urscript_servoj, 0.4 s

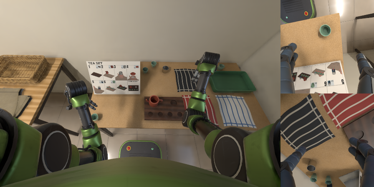R joints 17 25 94 -5 -79 -172, 624 -401 986, 1 0 -100, -90 44 -1, 96, tips 0 -57 145, 12 56 147, -12 56 147. L joints 17 -6 135 -34 -102 -137, 370 376 985, 1 0 -100, 26 97 0, 126, tips 0 75 145, 12 -74 147, -12 -74 147. Torso joints 657. Base. Camera 87 6 1646, 49 1 -87, 2 -100 0
servoj([0.3049, 0.4283, 1.6411, -0.0936, -1.3768, -3.0078]) # right
rq_move(62) # right
set_thumb([0.000, -0.057, 0.145]) # right
set_index([0.012, 0.056, 0.147]) # right
set_middle([-0.012, 0.056, 0.147]) # right
servoj([0.2986, -0.1074, 2.3559, -0.5868, -1.7836, -2.3962]) # left
rq_move(0) # left
set_thumb([0.000, 0.075, 0.145]) # left
set_index([0.012, -0.074, 0.147]) # left
set_middle([-0.012, -0.074, 0.147]) # left
set_torso([0.657])
set_base([0.000, 0.000, 0.0000])

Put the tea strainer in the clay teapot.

servoj([0.3056, 0.4262, 1.6478, -0.0934, -1.3805, -3.0085]) # right
rq_move(61) # right
set_thumb([0.000, -0.058, 0.145]) # right
set_middle([-0.012, 0.055, 0.148]) # right
servoj([0.3002, -0.1089, 2.3591, -0.5852, -1.7839, -2.3979]) # left
set_base([0.084, -0.001, 0.0008])
